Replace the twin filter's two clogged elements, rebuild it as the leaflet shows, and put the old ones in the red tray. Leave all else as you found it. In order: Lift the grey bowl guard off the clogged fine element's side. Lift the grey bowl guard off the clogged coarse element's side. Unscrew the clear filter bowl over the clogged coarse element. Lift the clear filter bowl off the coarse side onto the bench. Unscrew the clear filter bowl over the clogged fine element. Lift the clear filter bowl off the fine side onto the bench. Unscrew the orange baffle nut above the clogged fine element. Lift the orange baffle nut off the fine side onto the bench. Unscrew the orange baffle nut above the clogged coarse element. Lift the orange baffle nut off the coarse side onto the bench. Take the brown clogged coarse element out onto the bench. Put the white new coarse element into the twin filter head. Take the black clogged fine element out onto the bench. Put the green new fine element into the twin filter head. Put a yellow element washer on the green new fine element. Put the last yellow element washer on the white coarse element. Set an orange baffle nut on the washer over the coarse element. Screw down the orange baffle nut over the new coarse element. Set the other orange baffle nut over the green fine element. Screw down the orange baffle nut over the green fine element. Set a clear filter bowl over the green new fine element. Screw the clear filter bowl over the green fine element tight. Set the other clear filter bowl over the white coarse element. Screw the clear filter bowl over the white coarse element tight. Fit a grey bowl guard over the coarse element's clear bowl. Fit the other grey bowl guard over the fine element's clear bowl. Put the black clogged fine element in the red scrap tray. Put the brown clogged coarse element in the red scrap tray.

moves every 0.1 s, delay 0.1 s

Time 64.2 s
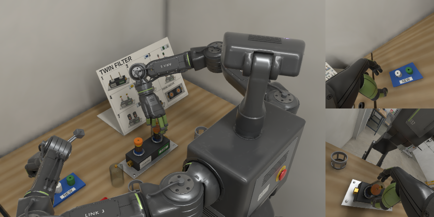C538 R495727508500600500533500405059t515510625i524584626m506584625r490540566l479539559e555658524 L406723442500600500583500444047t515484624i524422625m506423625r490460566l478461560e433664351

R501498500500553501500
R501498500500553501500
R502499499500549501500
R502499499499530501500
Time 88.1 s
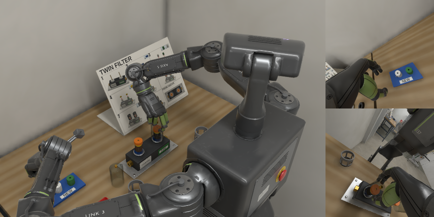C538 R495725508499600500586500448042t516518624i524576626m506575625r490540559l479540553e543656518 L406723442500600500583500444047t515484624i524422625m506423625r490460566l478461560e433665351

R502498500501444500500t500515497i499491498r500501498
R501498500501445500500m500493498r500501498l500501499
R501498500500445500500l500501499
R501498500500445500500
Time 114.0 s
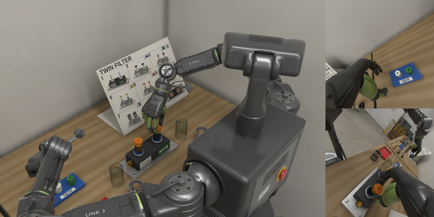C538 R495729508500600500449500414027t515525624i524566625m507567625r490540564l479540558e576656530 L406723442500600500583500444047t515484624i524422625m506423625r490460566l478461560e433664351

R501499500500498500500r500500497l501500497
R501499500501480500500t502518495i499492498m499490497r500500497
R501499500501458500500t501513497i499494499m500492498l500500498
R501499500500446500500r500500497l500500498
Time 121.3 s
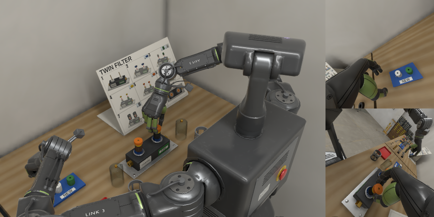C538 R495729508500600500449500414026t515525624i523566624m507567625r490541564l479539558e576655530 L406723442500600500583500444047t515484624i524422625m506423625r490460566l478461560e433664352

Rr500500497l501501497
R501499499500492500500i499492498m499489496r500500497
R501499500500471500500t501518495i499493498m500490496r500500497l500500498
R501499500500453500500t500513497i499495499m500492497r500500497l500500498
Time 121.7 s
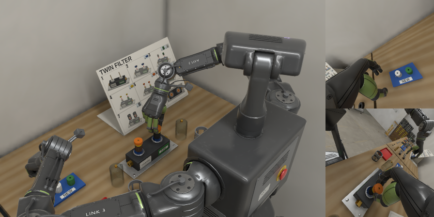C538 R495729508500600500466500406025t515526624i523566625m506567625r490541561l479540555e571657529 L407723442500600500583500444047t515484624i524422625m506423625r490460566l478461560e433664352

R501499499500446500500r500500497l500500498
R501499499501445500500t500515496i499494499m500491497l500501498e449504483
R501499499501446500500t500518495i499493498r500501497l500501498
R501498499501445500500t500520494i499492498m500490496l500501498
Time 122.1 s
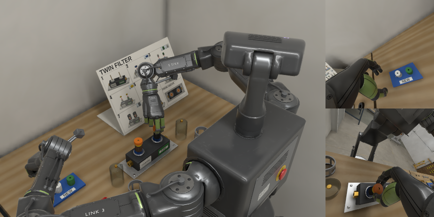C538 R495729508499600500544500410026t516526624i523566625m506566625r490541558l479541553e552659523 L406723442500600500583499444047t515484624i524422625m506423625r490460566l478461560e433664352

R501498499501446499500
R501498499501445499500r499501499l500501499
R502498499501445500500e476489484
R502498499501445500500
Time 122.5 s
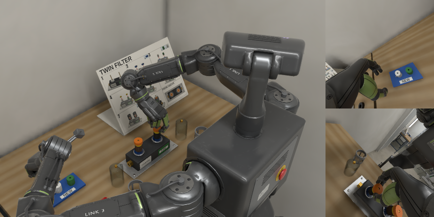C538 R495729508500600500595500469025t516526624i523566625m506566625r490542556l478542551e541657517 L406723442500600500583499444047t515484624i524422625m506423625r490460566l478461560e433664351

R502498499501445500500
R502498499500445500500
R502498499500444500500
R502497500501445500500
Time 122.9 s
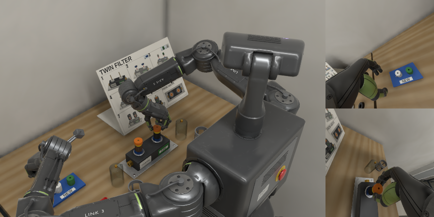C538 R495729508500600499588500547025t516526624i523566625m506566625r490542556l478542551e539651515 L406723442500600500583499444047t515484624i524422625m506423625r490460566l478461560e433664351

R502497499501445501500
R502497499500445501500e516482507
R502497500500445500500t498520494r500501499
R502497500500445500500
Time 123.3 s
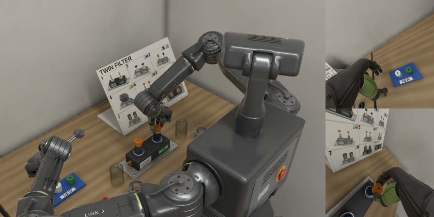C538 R495729508501600500517500599025t516526624i523566625m506566625r490543556l478542551e546644518 L406723442500600500583500444047t515484624i524422625m506423625r490460566l478461560e433664351

R502497500500445501500
R502497499500445501500e540487515
R503497499500444501500e549498518
R503496499500444501500e557511520
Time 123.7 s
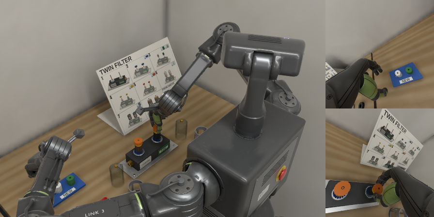C538 R495728508501600500441501581025t514526624i523566625m506567625r490543556l478542551e563640524 L406723442500600500583500444047t515484624i524422625m506423625r490460566l478461560e433664351

R503498500500445501500e556513516
R502498500500447501500
R502499499499452501500
R502499499499456501500
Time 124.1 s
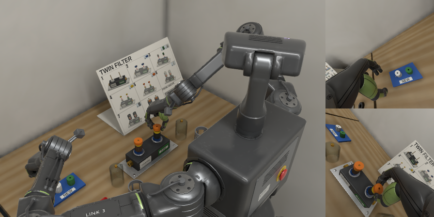C538 R495728508502600501404501527025t513526624i523566625m506567625r490543556l478542551e580642528 L407723442500600500583500444047t515484624i524422625m506423625r490460566l478461560e433664351

R501498499499469502500
R501497500t502518495m500488496
R501497500499497501500
hold
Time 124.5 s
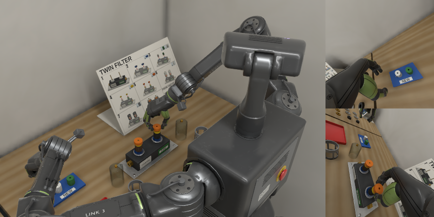C538 R495728508500600500400500500025t514526624i523566625m507567625r490543556l478542551e581636527 L406723442500600500583500444047t515484624i524422625m506423625r490460566l478461560e433664352

Rt501512497i500495499m499491497
hold
hold
Rt501513497
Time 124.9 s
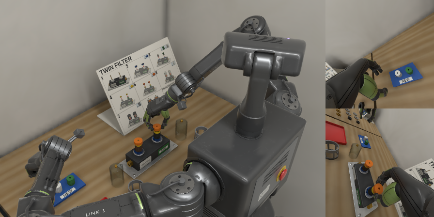C538 R495728508500600500400500500026t514526624i524566625m506567625r490543556l478542551e580636527 L407723442500600500583500444047t515484624i524422625m506423625r490460566l478461560e433664352

hold
hold
R501494499
R501489498500501500500
R505486492500508500500e511507503
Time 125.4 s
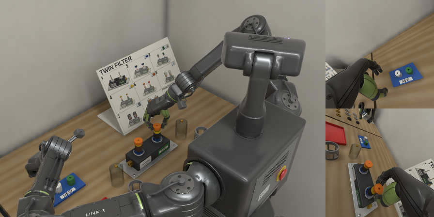C538 R495725508500600500400500502026t514526624i524566625m506567625r490543556l478542551e581635526 L406723442500600500583500444047t515484624i524422625m506423625r490460566l478461560e433664352

R509486485500515500500e518520508
R513491481500518500500t502514497e511524507
R514497478500519500500t503517496i499494498m500490497e503521506
R514502477500519500500t503519495i499493498m500489496e493518504
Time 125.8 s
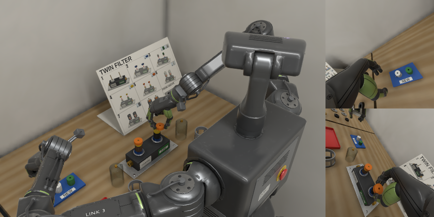C538 R499722500500600500403500525026t514526624i524566625m506567625r490543556l478542551e586643529 L407723442500600500583500444047t515484624i524422625m506423625r490460566l478461560e433664352

R514505477500519500500i499492498
R512510478500519500500
R511516480500519500500
R510520483500519499500
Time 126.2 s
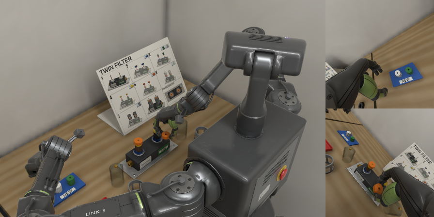C538 R505727490500600500416500554025t515526624i524566625m507567626r490543556l478542551e578650530 L406723442500600500583500444047t515484624i524422625m506423625r490460566l478461560e433664352

R509522486500519499500
R508523488500519500500
R507525489500519500500t501515496i499494498m499491497
R506525491501519500500t501512497i499496498m499492497
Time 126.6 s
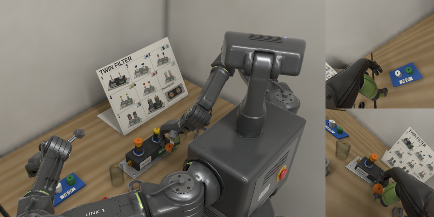C538 R507738485500600500434500575025t515526624i524566625m506567626r490543556l478542551e564660528 L406723442500600500583500444047t515484624i524422625m506423625r490460566l478461560e433664352

R506526492500519500500e469521488
R505526493500519500500
R505526493500519500500t501513497i499495499
R505525495500519500500
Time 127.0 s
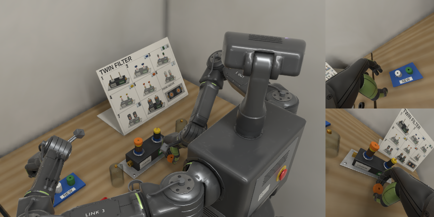C538 R509748482500600500455500589026t515526624i523566624m506567625r490543556l478542551e553671523 L406723442500600500583500444047t515484624i524422625m506423625r490460566l478461560e433664352

R504525496500517500500
R503519498500510500500
R502512500
hold
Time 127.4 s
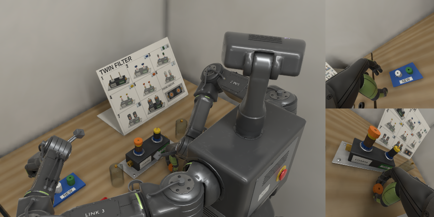C538 R510756481500600500470500595026t515526624i523566625m506567625r490543556l478542551e550680520 L406723442500600500583500444047t515484624i524422625m506423625r490460566l478461560e433664352

R501501500500500500500
Rt501514496
Rt501515496i499494499m500491497
R501500500t501512497i500495499m500493498
R501499500t500504499i500498499m500498499
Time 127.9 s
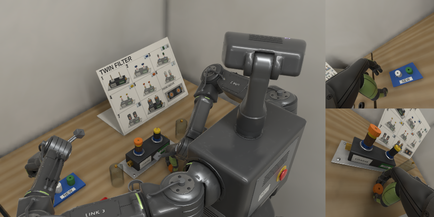C538 R510756481500600500470500595026t515526624i523566625m506567625r490543556l478542551e550680520 L406723442500600500583500444047t515484624i524422625m506423625r490460566l478461560e433664352

R501498500t500499500i500501500m500501500
Rt500497500i500504500m500503500
R501497500t500495500i500505500m500505500
R501497500t500493500i500508500m500508500r500498504l501498503
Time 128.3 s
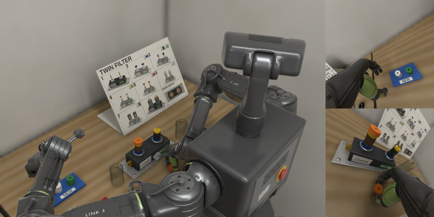C538 R510756481500600500470500595031t515523624i524569625m506569625r490543556l478542551e550679520 L406723442500600500583499444047t515484624i524422625m506423625r490460566l478461560e433664352

R501497500t500496501i500505501m500506500r500499504l500499503
Rm500503500r500498507l501498505
Ri500501500l500499503
Rr500500503
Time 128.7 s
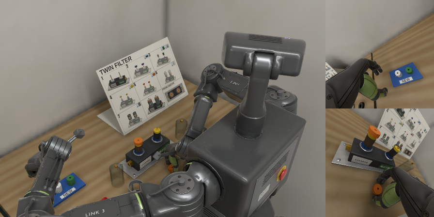C538 R509756481500600500470500595042t515518625i524575626m506576625r490541562l478540555e550679520 L406723442500600500583500444047t515484624i524422625m506423625r490460566l478461560e433664352

Rr500500502l500500502
Rt500500499r500500502
Rr500500502
Rl501500502
R502499501r500500501
hold
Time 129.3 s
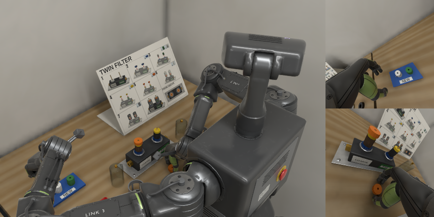C538 R510756482500600500470500595042t515518624i524575625m506576625r490541566l479540559e550679520 L406723442500600500583500444047t515484624i524422625m506423625r490460566l478461560e433664352

hold
hold
R501495499
R501487499
R499473500
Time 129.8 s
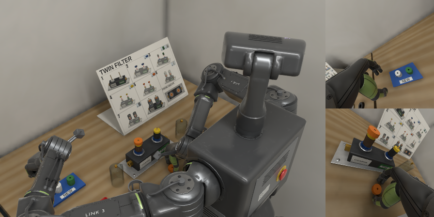C538 R510754481500600500470500595042t515518624i524575625m506576625r490541566l479540559e550678521 L406723442500600500583500444047t515484624i524422625m506423625r490460566l478461560e433664352

R495462502500501500500e493465502
R484457504e490458500
R475456506500501500500
R469458508
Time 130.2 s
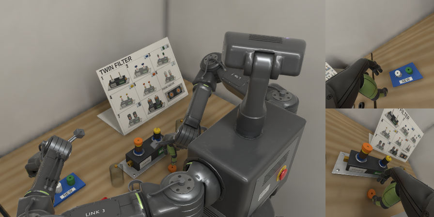C538 R503736483500600500471500596043t515518624i524575625m506576625r490541566l479540559e547663521 L406723442500600500583500444047t515484624i524422625m506423625r490460566l478461560e433664352

R466461510500501500500
R461468511500501500500
R458478511500501500500
R462496510500501500500
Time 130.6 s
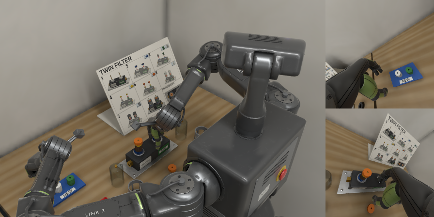C538 R489724487500600500472500596043t515518624i524575625m506576625r490540566l479540559e543655518 L406723442500600500583500444047t515484624i524422625m506423625r490460566l478461560e433664352

R471511508
R484517505
R496515502500504501500
R502509501500522501500
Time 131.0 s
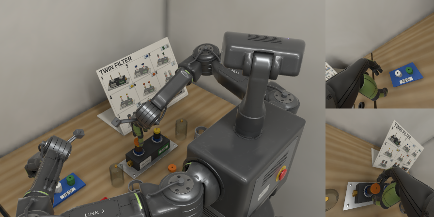C538 R477728490501600500474500596043t515518624i524575625m506576625r490541566l479540559e539658515 L406723442500600500583499444047t515484624i524422625m506423625r490460566l478461560e433664352

R503503500500542501500e476509480 Le500500500
R501499498500551500500e470493472 Le500501501
R500499498500553500500e472484471
R501498500501553500500e476489473
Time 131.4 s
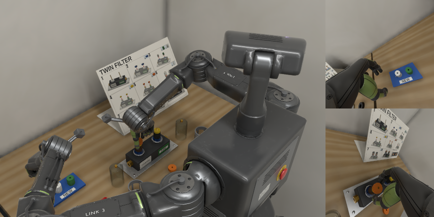C538 R478730490500600500542500591043t515518624i524575625m506576625r490541566l479540559e528657506 L406723442500600500583499444047t515484624i524422625m506423625r490460566l478461560e433664352

R501497501500554500500e486513484
R502499501500554500500e491534490
R504501501499553500500
R503500501500552500500
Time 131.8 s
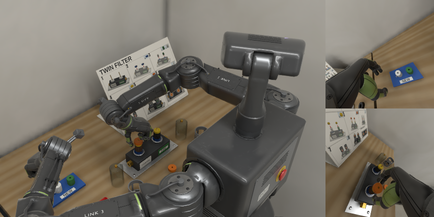C538 R477729490500600500591500542043t515518624i524575625m506576625r490541566l479540559e524665501 L406723442500600500583500444047t515484624i524422625m506423625r490460566l478461560e433664352

R502500500500552500500
R501500499500553500500e502505503
R502499500500553500500
R502498501500553501500e516502520
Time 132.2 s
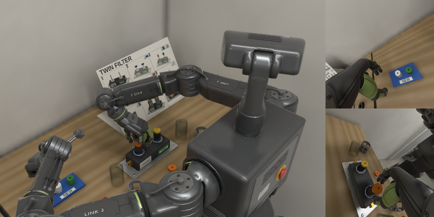C538 R477730490501600500590500457043t515518624i524575625m506576625r490541566l479540559e526668503 L406723442500600500583499444047t515484624i524422625m506423625r490460566l478461560e433665352

R502498502500553501500
R502499501500553501500
R502500500500553501500
R502499500500553501500
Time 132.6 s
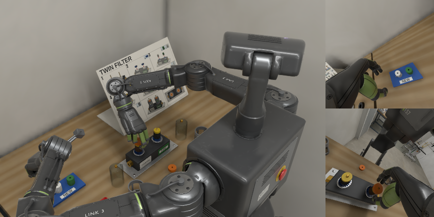C538 R477730490500600501542500409043t515518624i524575625m506576625r490541566l479540559e539670515 L406723442500600500583500444047t515484624i524422625m506423625r490460566l478461560e433664352

R502498500500553501500
R502498500500553501500
R501499500499550501500e541499519
R501498499499531502500
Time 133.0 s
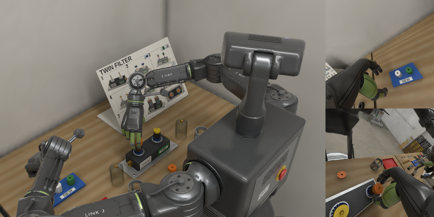C538 R477730490501600500458501409043t515518624i524575625m506576625r490541566l479540559e557669525 L407723442500600500583500444047t515484624i524422625m506423625r490460566l478461560e433664351

R502499499500511502500
hold
R501499500500500500500
hold
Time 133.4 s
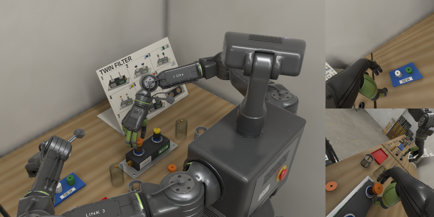C538 R477730490500600500449500414043t515518624i524575625m506576625r490540566l479540559e560669526 L406723442500600500583500444047t515484624i524422625m506423625r490460566l478461560e433664351

Rt500505500i500495500m500494500
R502499499t500501500i500500501m500499499
Rt501508499i500497500m500496499r500500499l500500499
Rt500504500i500495500m500495500r500499500l500499500
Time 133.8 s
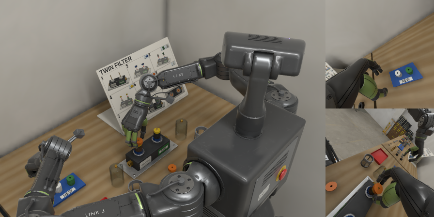C538 R477729490500600500449500414038t515520624i524574626m506573625r490540566l479540559e560669526 L406723442500600500583500444047t515484624i524422625m506423625r490460566l478461560e433664351

Rm500496501
Rt500497501i500495500m500496501
Rt500501500i500499500m500499500
Rt501511498i499495499m500495498r500501498l500501498
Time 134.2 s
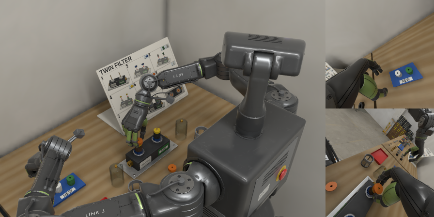C538 R477729490500600500449500414029t515523624i524568625m506568626r490540566l479539559e560669526 L406723442500600500583500444047t515484624i524422625m506423625r490460566l478461560e433664351

Rt501520495i499491497m500491496r500500497l501500497
Rt502521494i499490497m500490496r500500497l501501497
R501499500500496500500i499490497r500500497l501501497
R501499500500477500500m499490497r500500497
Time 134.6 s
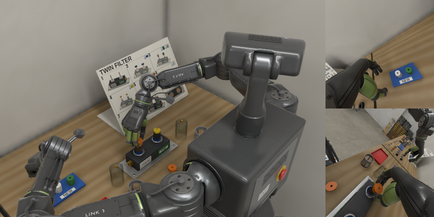C538 R477730490500600500451500413025t516526624i524566625m506566625r490540563l479540556e560669526 L406723442500600500583500444047t515484624i524422625m506423625r490460566l478461560e433664351

R502499500500456500500r500500497l500500498
R502499500500446500500r500500497l500500498
R501499500500444500500
R502499500500443500500t500519494r500501497l500501498
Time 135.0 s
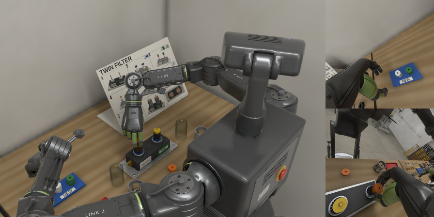C538 R477730490500600499531500405024t517526624i524566625m505566625r490540559l479540553e543671517 L406723442500600500583500444047t515484624i524422625m506423625r490460566l478461560e433664351

R502499500501443500500
R502499500501444500500
R502499500501444500500r500501499l500501499e470489469
R502499500501443500500
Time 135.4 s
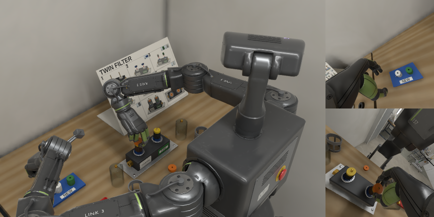C538 R477729490500600499586500449025t516526624i524566625m505565625r490541557l478541552e527668504 L406723442500600500583500444047t515484624i524422625m506423625r490460566l478461560e433664351

R502499500501443500500
R502499500501444500500r499501499
R502499500501443500500e499494499 Le500500502
R502499500501444501500e505496506
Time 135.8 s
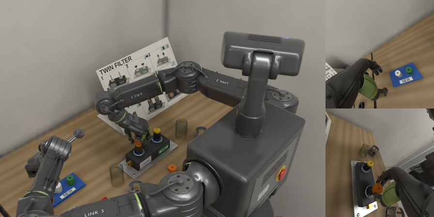C538 R477730490501600500592500539025t516526624i524566625m505565625r490542556l478542551e523664501 L406723442500600500583499444047t515484624i524422625m506423625r490460566l478461560e433664352

R502499501500444501500
R502499501500443501500
R502499500501444501500t499520495r500501500
R502499500501444500500
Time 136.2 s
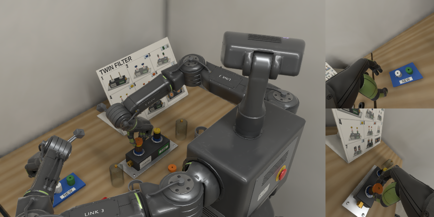C538 R477729490500600500533500594025t516526624i524566625m505565625r490542556l478542551e528658506 L406723442500600500583500444047t515484624i524422625m506423625r490460566l478461560e433664352

R501499500500444500500
R502499500500444500500
R502499500500444501500t499519494i499491498m501492497
R502499500500444500500
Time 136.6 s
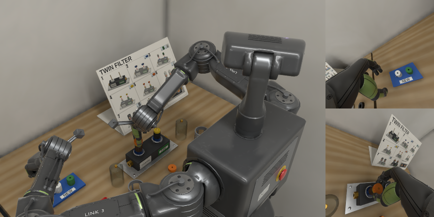C538 R477729490500600500462500593025t515526624i524566625m506566625r490543556l478542551e540651515 L406723442500600500583500444047t515484624i524422625m506423625r490460566l478461560e433664352

R502499500500444500500t500517495i499492498
R502499500499444500500m500492497
R502499500499447501500t500516496
R502498500499467502500
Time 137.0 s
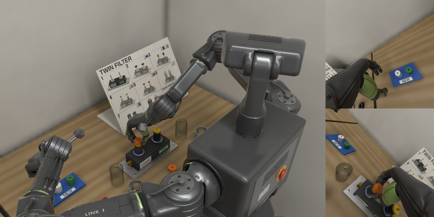C538 R478729490501600501407501536025t514526624i524566625m507566625r490543556l478542551e556647524 L406723442500600500583500444047t515484624i524422625m506423625r490460566l478461560e433664352

R502498500499488501500
R501499500
hold
Rt501512497i499494499m500494498
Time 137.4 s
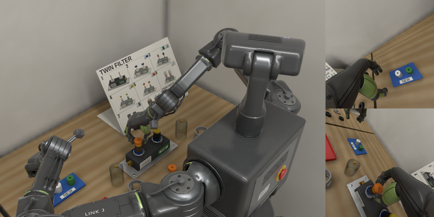C538 R478729490500600500403500526025t514526624i524566625m507567625r490543556l478542551e559647525 L406723442500600500583500444047t515484624i524422625m506423625r490460566l478461560e433664352

R502499500500502501500t500504499i500498499m500498499
R502499500500504500500t500499500i500501500m500501500
R501499500500509500500t500497500i500503500m500503500
R501499500500517500500t500495500i500505500m500504500e488501495
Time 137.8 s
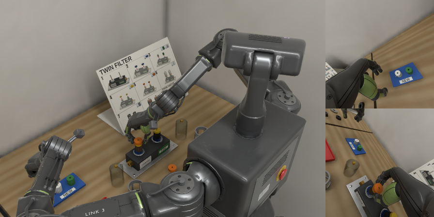C538 R478729490500600500405500532029t514524624i525568625m507569625r490543556l478542551e558647524 L406723442500600500583500444047t515484624i524422625m506423625r490460566l478461560e433664352

R502499500500532500500t501494500i499507500m500506500r500499502l501498502
R501499499500546500500t501496500i499504500m500504500r500498506l500499503
R501500499500553500500t501499500r500499504l500498506
R501499499500555500500
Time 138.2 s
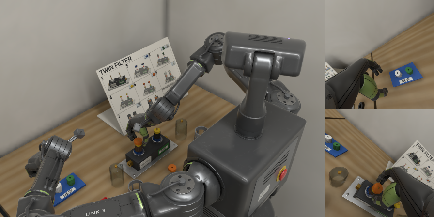C538 R478729490500600500449500586039t515519624i524574625m507574625r490541561l478540556e545650519 L406723442500600500583500444047t515484624i524422625m506423625r490460566l478461560e433664352

R501499499500555500500r500500502l500500503e461513474
R502500500500555499500l501500502
R502500500500555499500r500500502
R502500499500555499500r500500502e473508474
